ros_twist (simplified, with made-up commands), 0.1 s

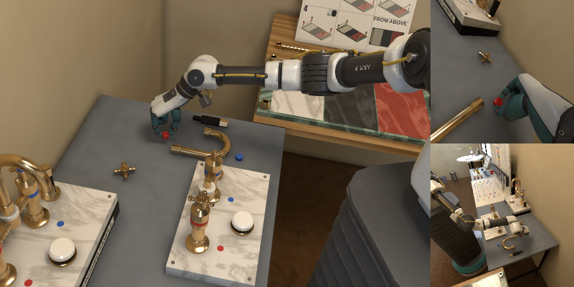R 413 -606 43, 2 0 -100, 100 4 2, 9, tips 15 29 125, 15 61 126, 7 44 67, -10 41 60, -22 41 54. Base. Camera 551 370 938, -21 -70 -69, -97 21 8

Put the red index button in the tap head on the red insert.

twist: {linear: {x: 0.007, y: 0.027, z: 0.044}, angular: {x: 0.00, y: 0.00, z: 0.00}}
gripper: {position: 0.000}
thumb: {thumb_x: 0.000, thumb_y: 0.000, thumb_z: 0.000}
index: {index_x: 0.000, index_y: 0.000, index_z: 0.000}
middle: {middle_x: 0.000, middle_y: 0.000, middle_z: 0.000}
ring: {ring_x: 0.000, ring_y: 0.000, ring_z: 0.000}
little: {little_x: 0.000, little_y: 0.000, little_z: 0.000}
cmd_vel: {linear: {x: 0.000, y: 0.000}, angular: {z: 0.00}}
